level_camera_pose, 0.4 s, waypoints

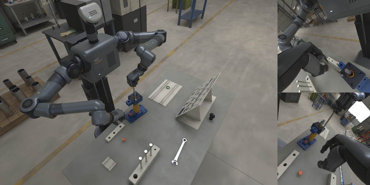R -169 806 567, 7 99 9, 61 -11 78, 14, tips 17 25 123, 25 67 125, 6 44 75, -13 40 67. L -76 699 774, -3 100 -4, 91 5 41, 0, tips 17 -37 122, 24 -55 123, 6 -45 63, -14 -43 56. Base. Camera 1839, -4 70 71, 100 6 0
R458702392507599509561489578014t500500500i500500500m500500500r500500500 L481675444497600496591505541000t500500500i500500500m500500500r500500500 B500500500

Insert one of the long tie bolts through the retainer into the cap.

L481686444t500496500i500503500m500501506r501501506
